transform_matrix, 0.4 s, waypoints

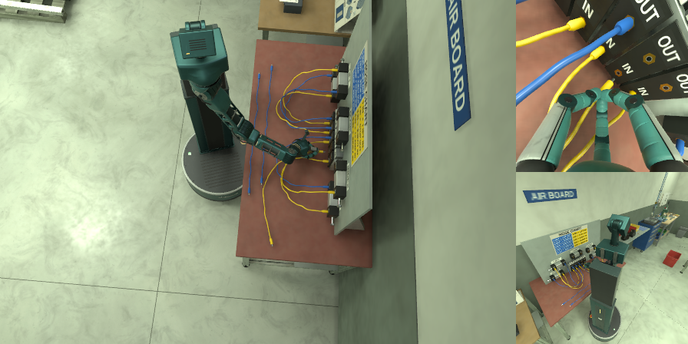R 310 502 49, 11 78 -62, 98 3 20, 0, tips 0 -10 154, 5 3 152, -8 5 154. Base. Camera 973 -48 2122, -29 10 -95, 25 97 3
matrix: -0.175 0.979 0.107 0.310 0.624 0.026 0.781 0.502 0.761 0.203 -0.616 0.049; gripper: 0.000; thumb: 0.000 -0.010 0.154; index: 0.005 0.003 0.152; middle: -0.008 0.005 0.154
base: 0.000 0.000 0.000

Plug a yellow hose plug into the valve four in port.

matrix: -0.170 0.980 0.099 0.312 0.640 0.034 0.768 0.509 0.749 0.194 -0.633 0.051; thumb: 0.000 -0.001 0.149; index: -0.001 -0.001 0.148; middle: 0.003 -0.001 0.147
